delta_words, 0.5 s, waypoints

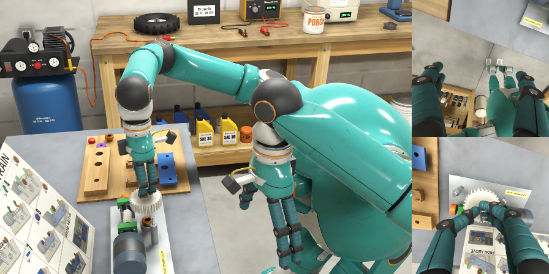R -144 618 813, 2 100 -5, 41 -5 -91, 0, tips 0 -9 145, 12 6 147, -12 9 147. L 98 514 565, 0 100 0, -41 0 91, 126, tips 0 75 145, 12 -74 147, -12 -74 147. Base. Camera 742, 0 51 86, 100 1 0

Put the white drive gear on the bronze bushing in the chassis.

R left 1 down 21 away 2 tipaway 0t500506498i500496498m500495498 L right 0
